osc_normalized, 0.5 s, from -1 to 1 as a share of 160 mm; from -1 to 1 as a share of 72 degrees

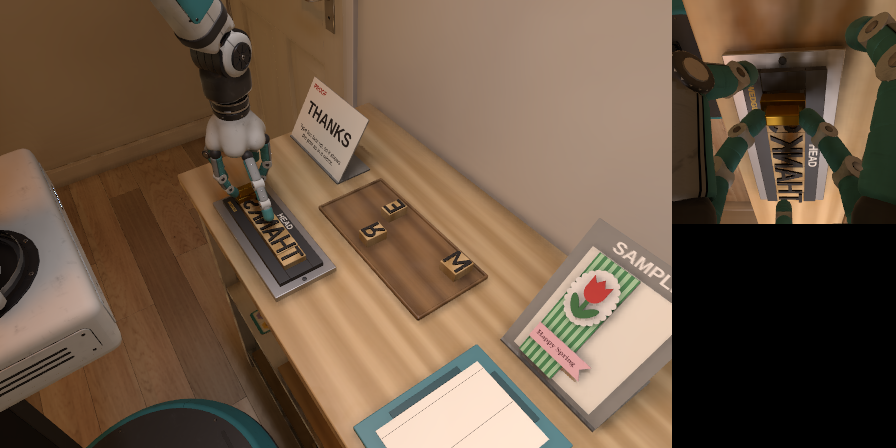R 443 186 65, -4 1 -100, 48 -87 -3, 106, tips 0 -45 147, 74 -24 146, 13 15 151, -69 95 129, -22 -8 152. Base. Camera 208 -449 630, 39 57 -72, 81 -59 -2

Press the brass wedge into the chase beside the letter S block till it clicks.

[0.002, -0.001, -0.073, 0.000, 0.000, 0.000, -0.15, 0.000, 0.000, 0.000, 0.000, 0.000, 0.000, 0.000, 0.000, 0.000, 0.000, 0.000, 0.000, 0.000, 0.000, 0.000, 0.000, 0.000, 0.000]
